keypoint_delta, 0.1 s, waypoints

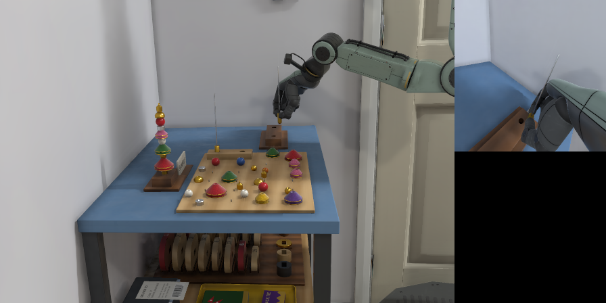R 141 343 1460, -33 94 -8, -24 0 97, 1, tips 22 41 128, 24 68 130, 8 53 78, -13 51 69. Base. Camera 1155, -1 29 96, 100 4 0

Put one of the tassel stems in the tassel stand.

R487501498499500504501500495t500503499i501496498m500500500r500499501 B499500500
